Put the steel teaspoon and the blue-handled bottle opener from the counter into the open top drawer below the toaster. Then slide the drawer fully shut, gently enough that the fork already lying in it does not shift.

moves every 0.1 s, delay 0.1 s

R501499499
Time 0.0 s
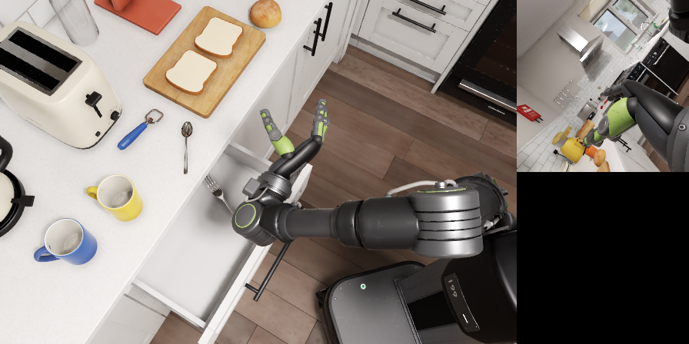C566 R519672356478485597598496521084t516498613i525600610m507602614r489602610l471598591e566642295

Ri499500500m500499500
Ri497500500m499483499r499492502l500498501
Ri495500500m499459487r498467499l501481506
Ri494500499m500452466r499447479l502457498
Ri495500499m500468463r500455457l503450477
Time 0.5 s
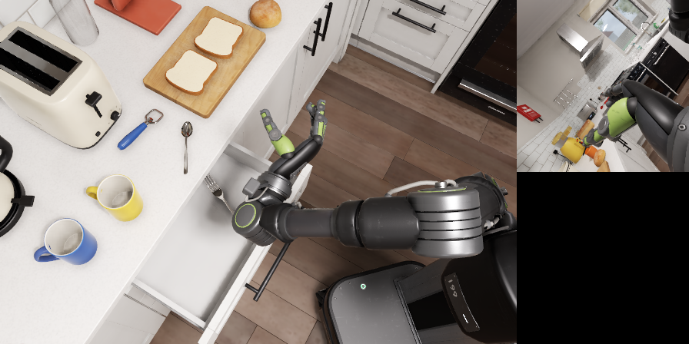C566 R520672356478485597598496521067t516498613i520600609m505562601r487568608l471577597e566642295

Rm501488470r501479457l503467463
Rm501497489r501497473l501489470
Rm500499495l500500485
Rm500500497
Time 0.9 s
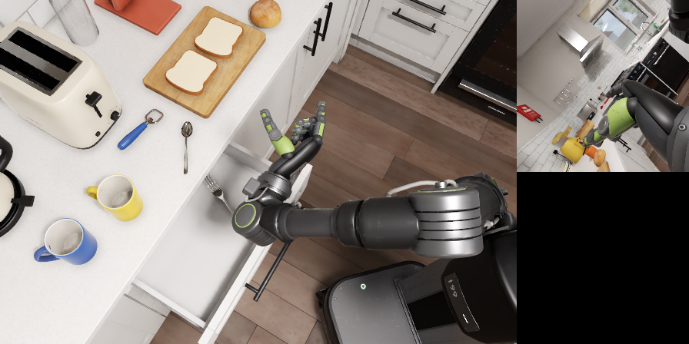C566 R520672356478485597598496521061t516498613i517600609m506550573r488546565l474544560e566642295

R499500500501499497500t500506500i499495502r500500499
R496502500501498493500t500512500i499490503
R493504501502496488500t500511500
R490505501502494484500t500511500i500491502
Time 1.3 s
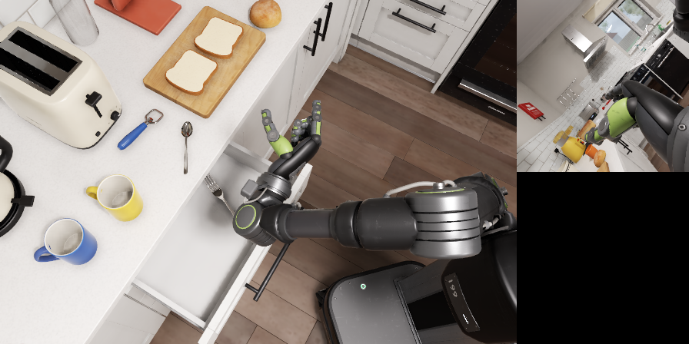C566 R518673356475486596596488524048t516508614i516592611m506550571r488546564l474544558e565643295

R488505502502493481500t500511500i500491502
R488505502502493480500t500510500i500491502
R488506502503494480500t500508500i500490501
R489506502503494481500t500507500i501489501e496500506
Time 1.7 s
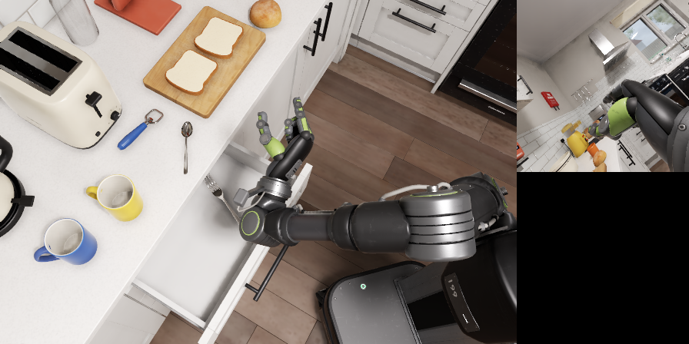C566 R512676357463491593587462531031t516519614i517582613m506550571r488546564l474544558e564644294

R488506502503493481500t500507500i501491501e497498509
R488506503502493481500t500509500i500497500
R488507503503493480500t500504500i500496500
R488506502503493480500t500504500i500498500
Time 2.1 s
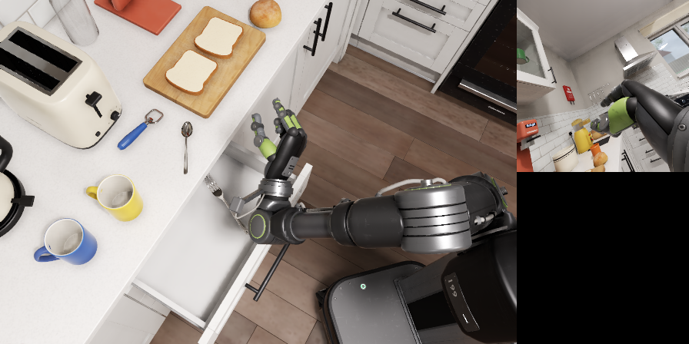C566 R507679359454499589571440536019t516527614i518573613m506550571r488546564l474544558e563644296

R487506501503493480500t500503499i500495500r500500499
R487506502502493480500t501508498i501491499m500500498r500500498l500500498e500496509
R488507502502493481500t500501500i500501500m500499500r500501500l500500499e500494513
R488508503502493481500i500503500m500500501r500500501
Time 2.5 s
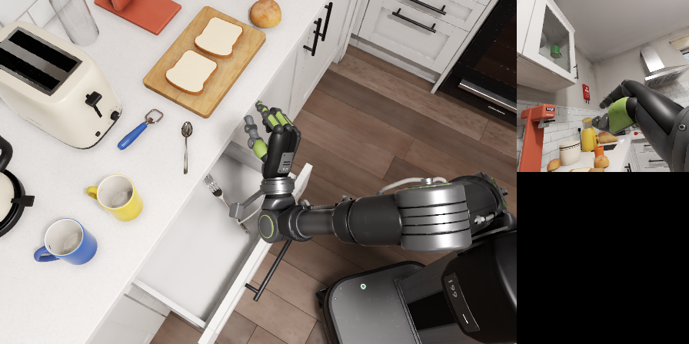C566 R501682360447510584548422540010t517532613i519566613m506550570r488546563l474544557e563643299

R487508503503493481500m500500501r500500501l500500501
R487508502503494480500
R488508501503494480500
R488508502502493481500
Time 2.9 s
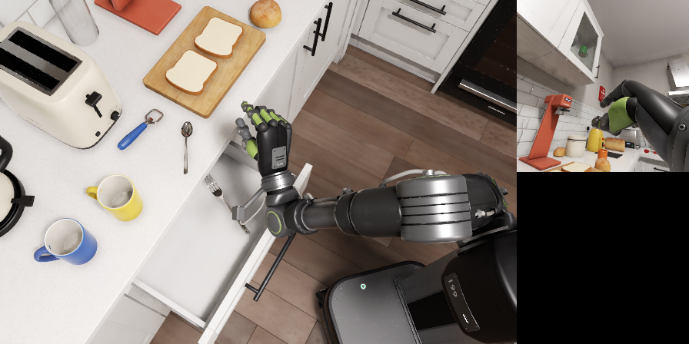C566 R495686361444522580521410539015t516529614i518571613m506550571r488546564l474544558e563642299

R487509502502493481500
R487509503502493481500
R487509502503493480500
R487510502503493480500
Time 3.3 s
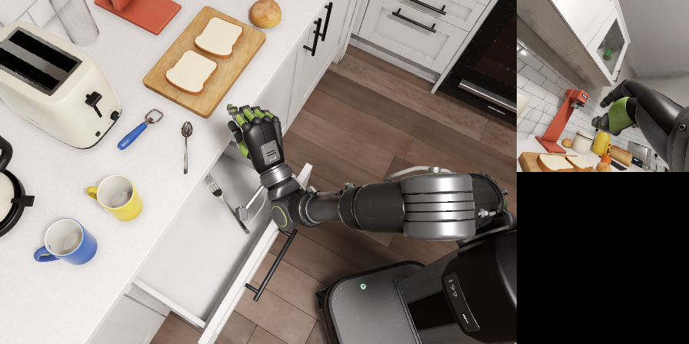C566 R490690362444534576493407537015t516529614i518571613m506550571r488546564l474544558e564641300

R487511502503493480500
R487511502502494481500
R486511502502494480500
R486511502502493480500
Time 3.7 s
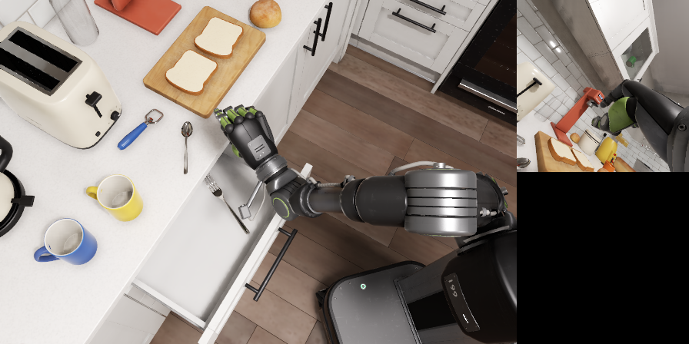C566 R484696363449546572465412532015t516529614i518571613m506550571r488546564l474544558e565640301

R486512502503493480500
R486512502503493481500
R486513502502493481500
R486513501502493480500
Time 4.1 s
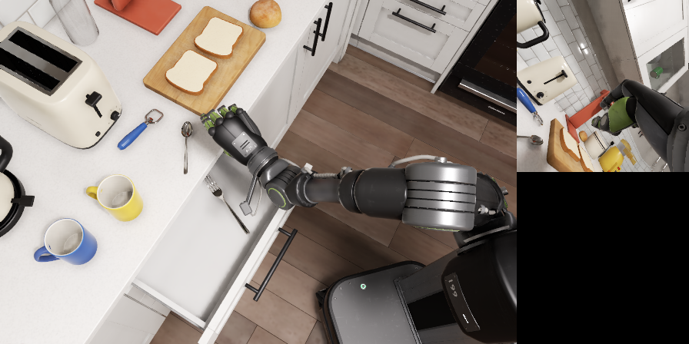C566 R478701365456557570440424524015t516529614i518571613m506550571r488546564l474544558e564640304

R487513501502493481500
R488512501503493481500
R489512502503494480500
R489512502503494480500
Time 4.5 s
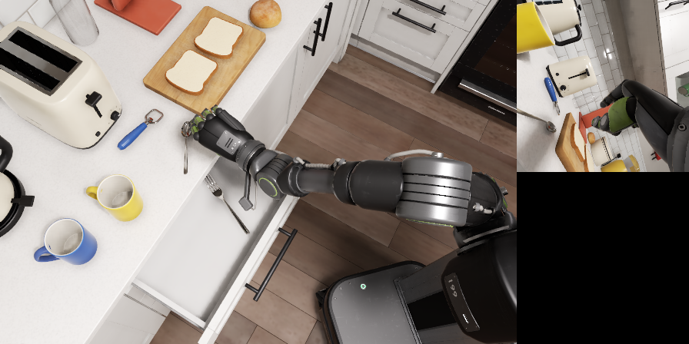C566 R474706365465564569422440516015t516529614i518571613m506550571r488546564l474544558e563640305

R489511501502493481500
R490512500502493481500
R490512501502493481500
R489514501503493480500
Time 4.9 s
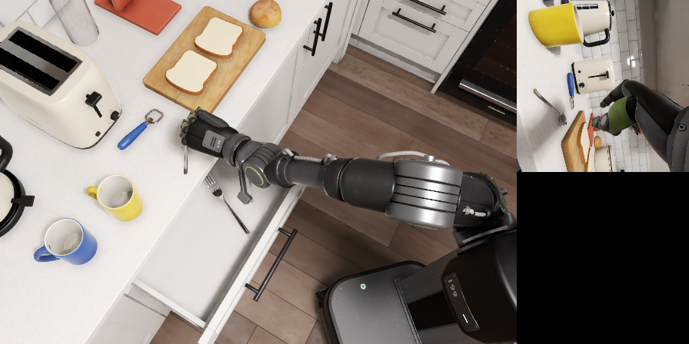C566 R469713366479570568406466505015t516529614i518571613m506550571r488546564l474544558e559644304

R486515502503494481500
R483518502502494482500
R482517502502495484500
R485515502502496488500
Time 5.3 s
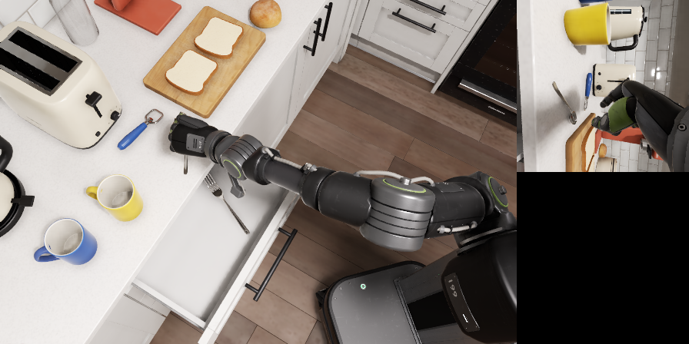C566 R464719367490571569401488498015t516529614i518571613m506550571r488546564l474544558e553652301

R491509500501497493500
R497503500
hold
hold
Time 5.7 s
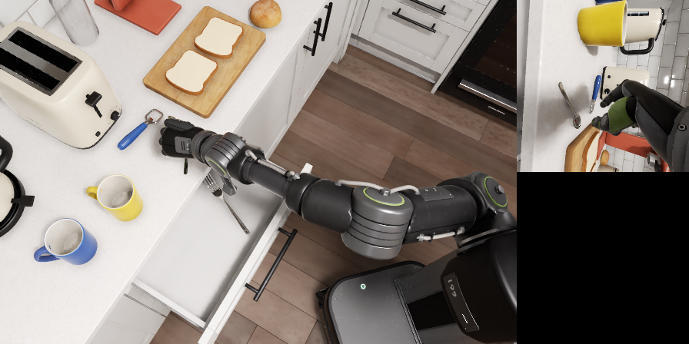C566 R460722368494571570400497494015t516529614i518571613m506550571r488546564l474544558e548660300

hold
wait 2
R502498499
hold
hold
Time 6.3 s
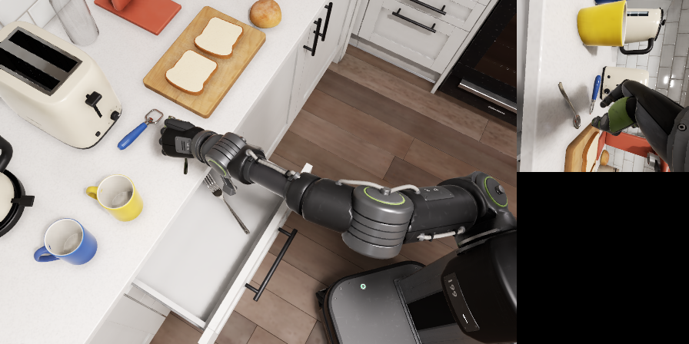C566 R460722368494571570400497494015t516529614i518571613m506550571r488546564l474544558e549659300

R501498499
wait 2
R502505502
R502514506
R502523511
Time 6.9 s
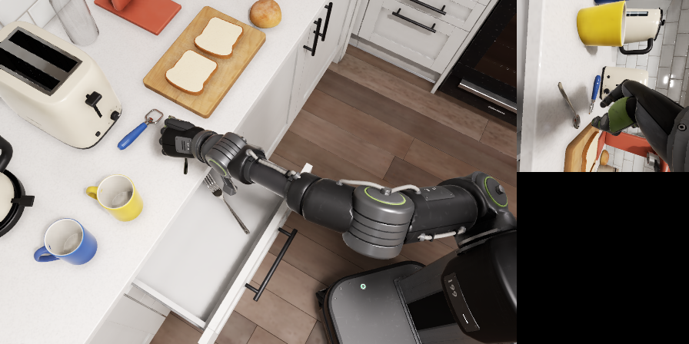C566 R460723368494571570400497494015t516529614i518571613m506550571r488546564l474544558e548660302

R502528513
R502528511
R502523506
R501516501
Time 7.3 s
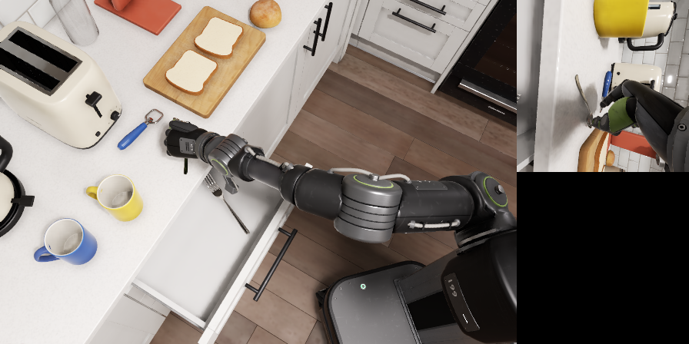C566 R461734373494571570400497494015t516529614i518571613m506550571r488546564l474544558e545663308

R501513500
R501509499
hold
R502503500
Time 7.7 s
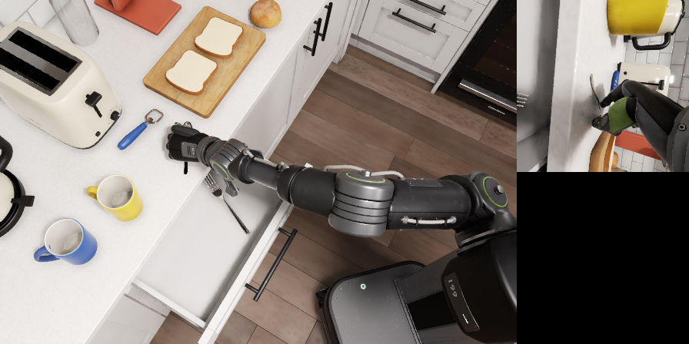C566 R460739373494571570400497494015t515529613i518571613m506550571r488546564l474544558e544664309

hold
Rt503500500
Rt502504500i499502500
R501501501t502506500i499501500
R501500501
Rt502506500
